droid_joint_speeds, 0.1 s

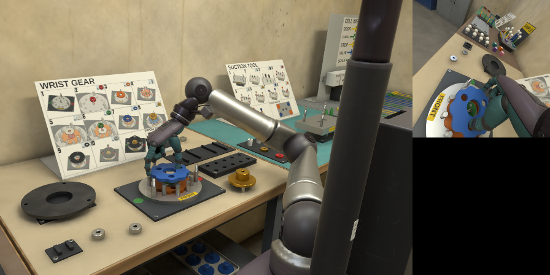R joints 53 82 120 98 -59 85 -21, 470 76 922, -5 2 -100, 25 97 1, 49, tips 15 3 125, 15 88 125, 7 45 62, -10 43 56, -22 42 51. Torso joints 499. Base. Camera -242 604 1338, 68 -65 -34, -68 -73 5

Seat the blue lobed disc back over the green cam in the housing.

[-0.01, 0.01, -0.04, 0.01, -0.02, -0.01, -0.03, 0.65, 0.000, 0.000, 0.000, 0.000, 0.000, 0.000, 0.000, 0.000, 0.000, 0.000, 0.000, 0.000, 0.000, 0.000, 0.000, 0.000, 0.000, 0.000, 0.00]
